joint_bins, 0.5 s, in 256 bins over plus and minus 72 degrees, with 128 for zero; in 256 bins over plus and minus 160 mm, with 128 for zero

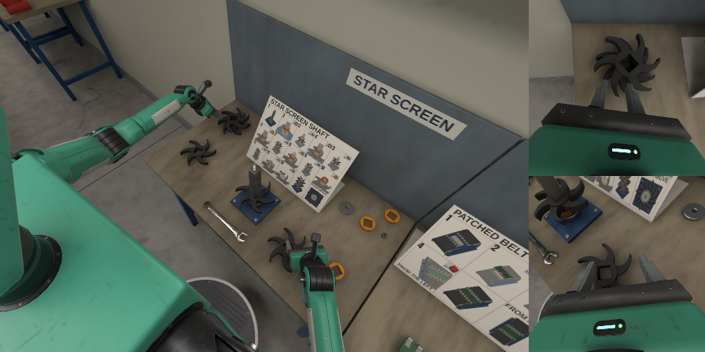R joints -7 41 -25 117 -143 42 -9, 472 -200 83, 55 47 -69, 67 -74 2, 79. L joints 40 32 -26 51 -120 53 -32, 787 441 88, 54 -23 -81, -38 -93 1, 34. Torso joints 778. Base. Camera 147 -255 956, 46 30 -83, 57 -82 2

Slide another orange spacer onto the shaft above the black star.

107 140 147 120 140 96 128 184 128 128 128 128 128 128 128 79 128 128 128 128
